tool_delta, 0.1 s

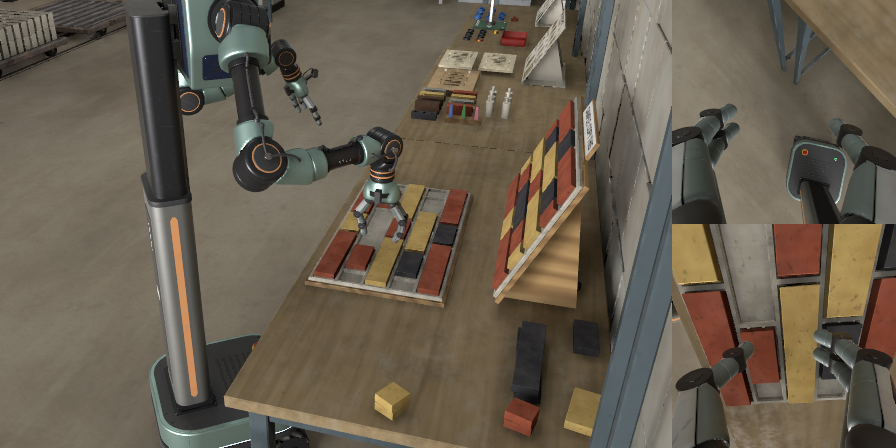R 114 854 1524, 0 100 1, 96 0 -29, 65, tips 0 -42 145, 12 40 147, -12 41 146. L -83 781 2182, 32 91 27, 49 8 -87, 102, tips 0 60 146, 12 -59 147, -12 -59 147. Base. Camera 1791, 0 48 88, 100 0 0

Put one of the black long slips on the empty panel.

R459536500500500500501t500500500i500500500m500500500 L500500500500500500501t500500500i500500500m500499500 B500500500
